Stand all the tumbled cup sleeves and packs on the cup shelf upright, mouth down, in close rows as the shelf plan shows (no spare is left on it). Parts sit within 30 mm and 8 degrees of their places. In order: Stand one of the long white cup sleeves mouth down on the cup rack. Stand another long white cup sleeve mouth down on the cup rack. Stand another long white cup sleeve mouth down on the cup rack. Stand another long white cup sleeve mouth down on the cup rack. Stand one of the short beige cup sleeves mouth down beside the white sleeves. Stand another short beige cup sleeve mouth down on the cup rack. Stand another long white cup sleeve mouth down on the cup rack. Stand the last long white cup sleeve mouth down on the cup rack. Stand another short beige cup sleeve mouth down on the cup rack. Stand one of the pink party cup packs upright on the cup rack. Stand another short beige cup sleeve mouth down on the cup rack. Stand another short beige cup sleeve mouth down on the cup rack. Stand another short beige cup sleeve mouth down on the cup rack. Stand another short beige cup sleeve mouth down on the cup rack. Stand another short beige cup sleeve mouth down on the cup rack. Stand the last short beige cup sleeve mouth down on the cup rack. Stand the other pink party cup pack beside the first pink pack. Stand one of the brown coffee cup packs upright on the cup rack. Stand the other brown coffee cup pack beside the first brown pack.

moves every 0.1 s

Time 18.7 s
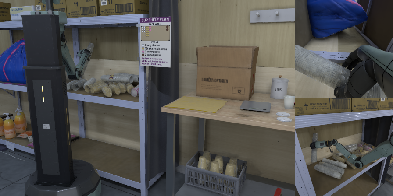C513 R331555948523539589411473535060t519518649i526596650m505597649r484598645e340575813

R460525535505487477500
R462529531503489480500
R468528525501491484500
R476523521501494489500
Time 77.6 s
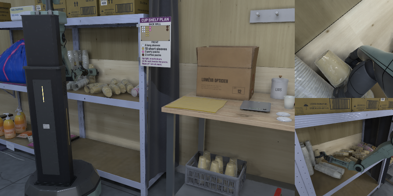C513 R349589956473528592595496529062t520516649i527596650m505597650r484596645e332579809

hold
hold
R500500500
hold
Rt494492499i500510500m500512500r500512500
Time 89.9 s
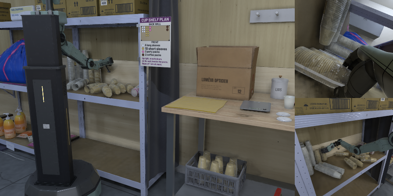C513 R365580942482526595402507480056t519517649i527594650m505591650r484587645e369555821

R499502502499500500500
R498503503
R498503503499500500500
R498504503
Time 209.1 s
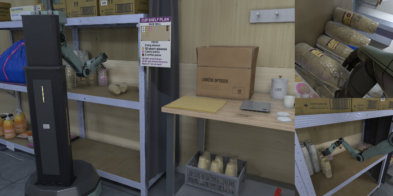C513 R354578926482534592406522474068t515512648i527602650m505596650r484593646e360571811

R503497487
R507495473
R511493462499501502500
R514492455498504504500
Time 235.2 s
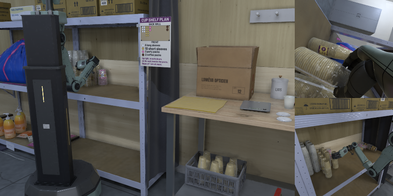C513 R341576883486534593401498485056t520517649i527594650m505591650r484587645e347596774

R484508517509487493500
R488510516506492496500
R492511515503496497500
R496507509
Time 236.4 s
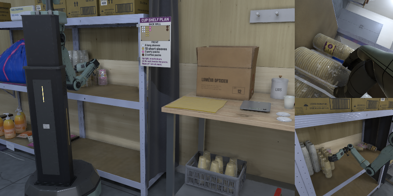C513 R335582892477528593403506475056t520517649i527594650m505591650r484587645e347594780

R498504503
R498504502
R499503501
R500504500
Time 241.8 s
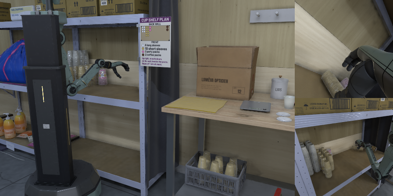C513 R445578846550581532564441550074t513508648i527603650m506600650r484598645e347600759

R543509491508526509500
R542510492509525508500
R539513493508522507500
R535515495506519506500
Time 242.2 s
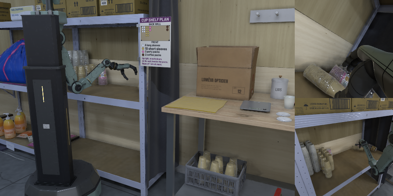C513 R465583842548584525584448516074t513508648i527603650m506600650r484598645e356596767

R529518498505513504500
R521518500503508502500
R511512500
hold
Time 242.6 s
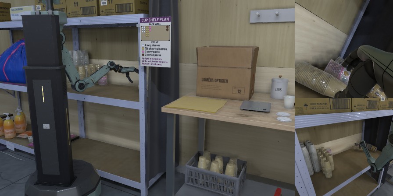C513 R474589841547585523587451501074t513508648i527603650m506600650r484598645e361594770

hold
hold
R505510501t506501500m500503500r500506500
R511520502
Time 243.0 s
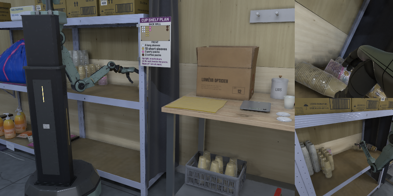C513 R475591841548585522587451501074t514509648i527603650m506601650r484599645e361594770

R514525502
R514526503
R512524502500501500500
R511520502
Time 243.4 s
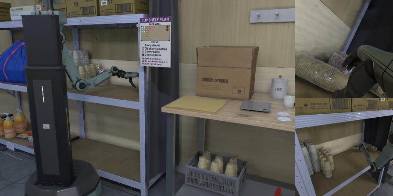C513 R481602842547585522587451501075t519510648i527603650m506603650r484604645e363593770

R509516502
R506512501
R503506500
hold
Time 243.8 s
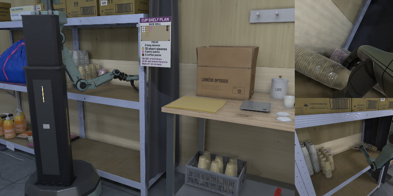C513 R484608843548585522587451501075t519510648i527603650m506603650r484604645e364593771

hold
Rt501503500i500498500m500498500r500498500
Rt501506500i500495500m500495500r500495500
Rt501506500i500495500
Rt500506500i500495500m500495500r500495500
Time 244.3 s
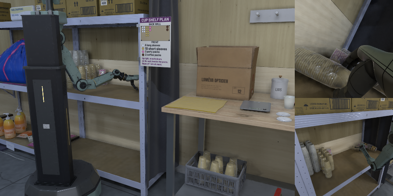C513 R484608843548585522587451501066t520514648i527599650m506599650r484600645e364593771

Rt500504500i500495500m500495500r500495500
Rt500504500i500495500m500495500r500495500
Rt500499500i500501500m500495500r500495500
Rt500505500i500497500m500499500r500496500
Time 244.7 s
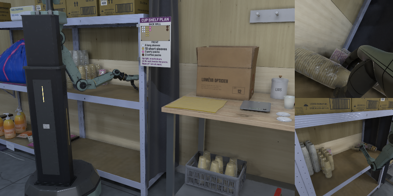C513 R484607843548585522587451501061t520516648i527597650m506594650r484593645e364593771

Rt501521497i500488499m500495499r500497500
Rt503537492i500479497m500491498
Rt503540490i500477496m500489497
Rt503540490i499475496m500486497r500494499
Rt503539489i499474495m500485497r500493499
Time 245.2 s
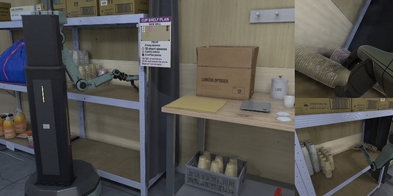C513 R484608843548585522587451501055t520521648i527596650m505594650r484592646e364593771

hold
Rm500487497r501494499
R500498500
R498488500
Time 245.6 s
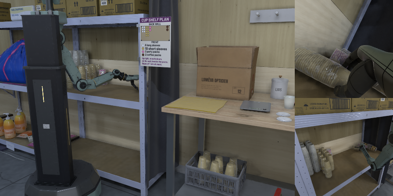C513 R484607843548585522587451501055t520520649i527595650m505593650r484590645e364593771

R494476500500499499500
R484468501498495498500
R476465502496490497500
R472470503495487496500
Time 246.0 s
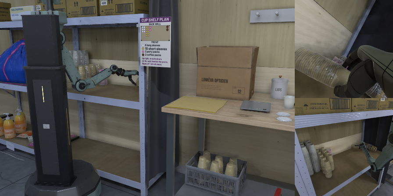C513 R478595843548585523585449509055t520520649i527595650m505593650r484590645e362594769

R474480503495487495500
R484490502497492497500t501540488m501487497
R495497501499497499500
R500500500
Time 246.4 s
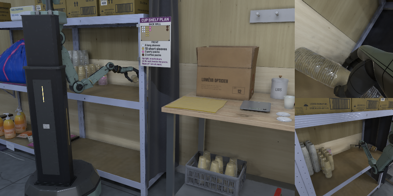C513 R470589844550583524581445522055t520520649i527595650m505593650r484590645e358596767

hold
R497499500
R483494503499496499500
R468489506496491497500
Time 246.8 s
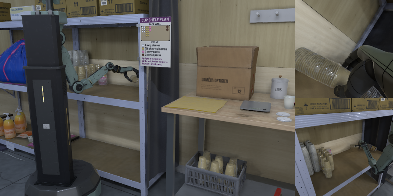C513 R467588845549583525580445525055t520520649i527595650m505593650r484590645e356596766

R455485509494485494500
R447485511492479492500
R445486511491476490500
R446486510491475489500
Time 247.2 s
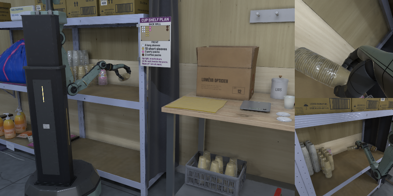C513 R444582849552580529561441553055t520520649i527595650m505593650r484590645e346600759

R447487510492475489500
R448489510493474489500
R449490509493474488500
R449490508494475487500
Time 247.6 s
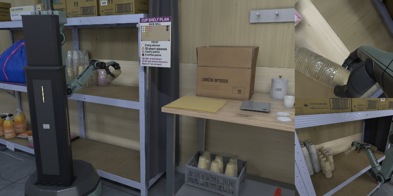C513 R420577853553575540525441577055t520520649i527595650m505593650r484590645e338601752

R450491508495475487500
R452492508496474487500
R452494508497474486500
R452495507498474486500
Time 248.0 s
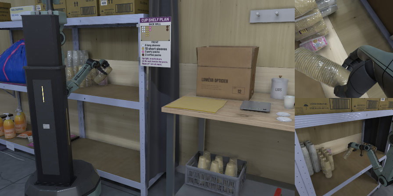C513 R398574856551566555481446582055t520520649i527595650m505593650r484590645e334602747

R453495507499474486500t500540488r500495499
R454495507500475486500
R454496507501475486500
R455496507502475486500
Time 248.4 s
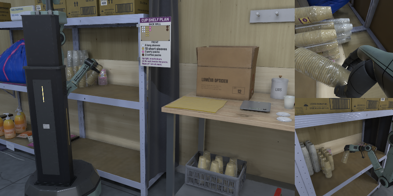C513 R376572859541556572441456568055t519520649i527595650m505593650r484590645e332602746

R457497507503475485500
R458498507503474485500
R459499507504474486500
R460500507505475486500
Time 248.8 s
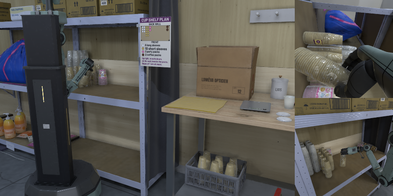C513 R357572861523544587412471537055t519520649i527595650m505593650r484590645e334602748

R462501508506475486500
R463502509506475487500
R465504510506476488500
R467506512506477488500
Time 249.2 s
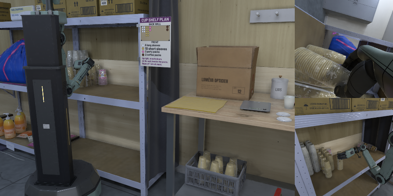C513 R340573864497532595401490501054t519520649i527595650m505593650r484590645e338601755

R471508513506480490500
R476510514505484492500
R483512515503489495500
R489511515501494497500
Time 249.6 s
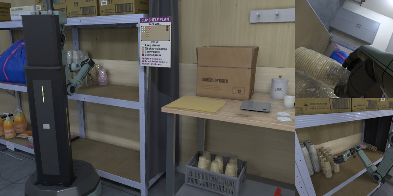C513 R329578870478526594403503477054t519521649i527595650m505593650r484590645e340600763

R495507509
hold
R500500499
hold
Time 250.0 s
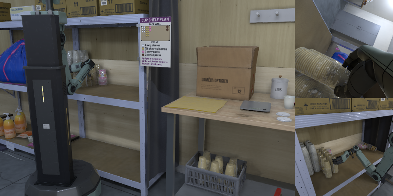C513 R328580873477527593403504475054t519521649i527595650m505593650r484590645e341599765

hold
R499501502
R498503503
R498503504
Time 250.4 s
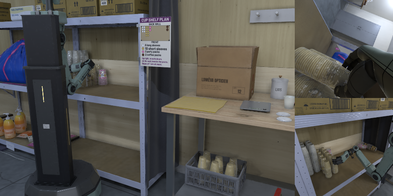C513 R328580873477527593403504475054t519521649i527595650m505593650r484590645e340599765

R498503504
R498503504
R499504502
R499504501
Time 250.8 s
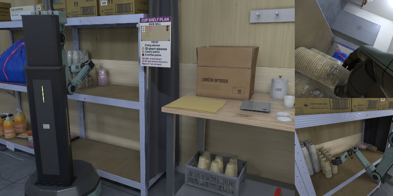C513 R327582875477527593403504475054t519521649i527595650m505593650r484590645e340599765

R500504500
R500504500
R500504500
R500504500
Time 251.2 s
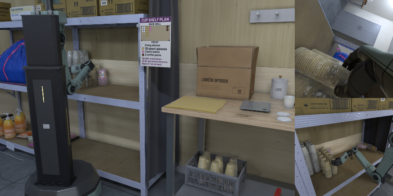C513 R327584875477527594403504475054t519521649i526595650m505593650r484590645e340599764

R500500500
hold
hold
hold
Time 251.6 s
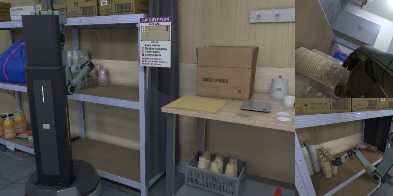C513 R327584875477527593403504475054t519521649i526595650m505593650r484590645e340599764

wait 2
Rt500534491i501481497m500492498r500499500
Rt493485499i500512500m500512500r500513500
Rt492481499i499517500m500513500r501514500
Rt493480499i498517499m501513500r501514500
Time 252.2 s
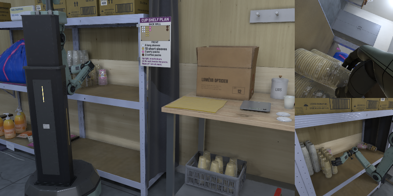C513 R327584875477527593403504475070t514513648i527603650m505601650r484600645e340599764

Rt497488499i499508499m500505500r500504500
Rt499500499i501496500m500498500r500497500
Rt501507500i502492500m500495500r499494500
Rt501508501
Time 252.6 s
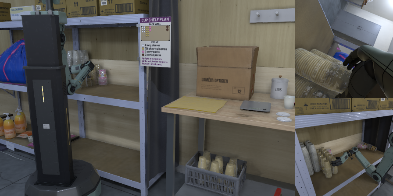C513 R327584875477527593403504475082t511504647i527607650m505604650r484602645e340599764

Rt501507501i501496500m500498500r500498500
hold
hold
hold
hold
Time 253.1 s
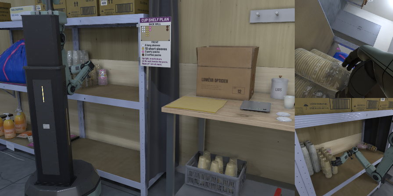C513 R327584875477527593403504475073t512511648i528603650m505602650r484600645e340599764

R504497486
R508495472499500501500
R513493461499502502500
R520492457497505503500
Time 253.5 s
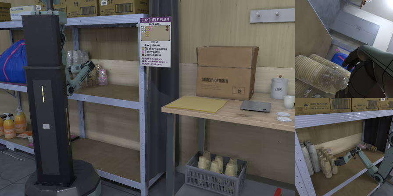C513 R330582864477527594403503476072t512511648i528603650m505602650r484600645e338601758

R531491462494512507500
R540490472491519511500
R544490480489523513500
R545491485489524513500
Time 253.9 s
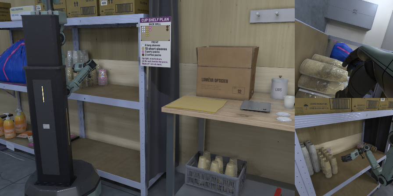C513 R347577851496537593401487501072t512511648i528603650m505602650r484600645e335602749

R545492487491525514500
R545493489492525514500
R545494490493525514500
R546494490495526514500
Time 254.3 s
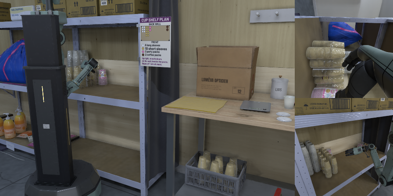C513 R366574846519551584413469539072t512511648i528603650m505602650r484600645e334602747

R546495490496526514500
R546496490497526514500
R547497490498526515500
R548498490500526515500
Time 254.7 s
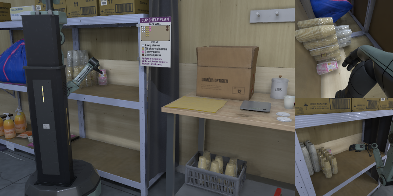C513 R387572842536562570444455569072t512511648i528603650m505602650r484600645e334602747

R549500490501525514500
R550501491502525514500
R551501491503526515500
R552502490503526515500
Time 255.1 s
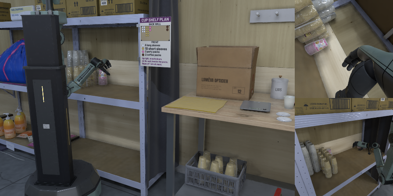C513 R409572839544570556485444582072t512511648i528603650m505602650r484600645e337602748

R553502489504525514500
R554502490506525514500
R555503489507526513500
R555505488507526513500
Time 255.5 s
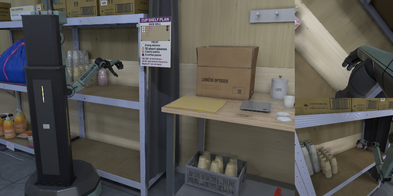C513 R434573835546577545528440575072t512511648i528603650m505602650r484600645e344601751

R555506488508525513500
R555507489509525512500
R556509489510525511500
R556510489510525511500
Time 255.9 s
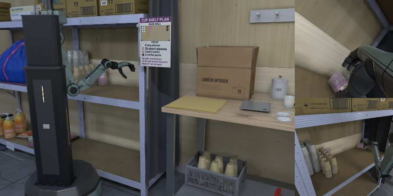C513 R459576830545581539564441549072t512511648i528603650m505602650r484600645e353599755

R556512490510525511500
R555514491511524509500
R550516493510521507500
R543518496508518506500
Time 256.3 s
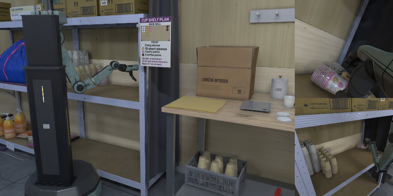C513 R484583826544582537584448514072t512511648i528603650m505602650r484600645e365595761

R533519500505512503500
R523518502502507501500
R511511502
R503503501
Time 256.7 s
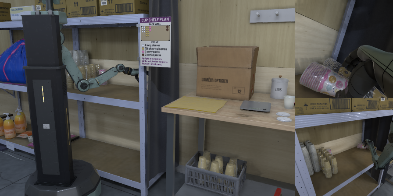C513 R495590826545582535587452502072t512511648i528603650m505602650r484600645e370592764

hold
hold
R505510503501499500500t508497500i500501500m500502500r500505500
R511521506501498500500t508494500i500504500m500505500r500508500
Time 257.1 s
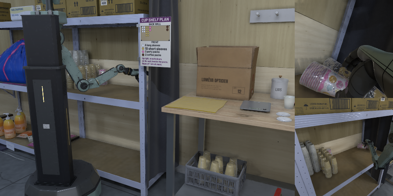C513 R496591826545582536587451502073t513511648i528603650m505602650r484601645e371592764

R515526507t506491500i500507500m500508500r500510500
R515526507501499499500m500506500
R513522507
R510518506
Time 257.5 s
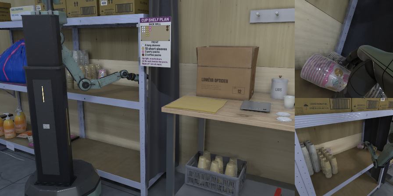C513 R502603829545581537587451503088t519503648i528610650m505610650r484610646e374590765

R507511504
R504506502
R502506501
R502506501i499498501
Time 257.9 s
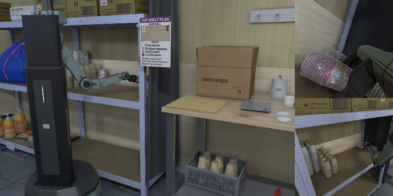C513 R505606831545581538587450503090t519502648i528612649m505611650r484610646e376589766

R501505501i499497501
hold
Ri500500499
Ri500501500
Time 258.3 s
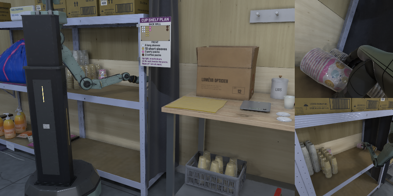C513 R505607831545581538587450503089t519502648i527609650m505610650r484610645e376589766

hold
Rt500504500i500498500m500498500r500499500
Rt500507501i500496500m500495500r500495500
hold
Rt500506500i500495500m500495500r500495500
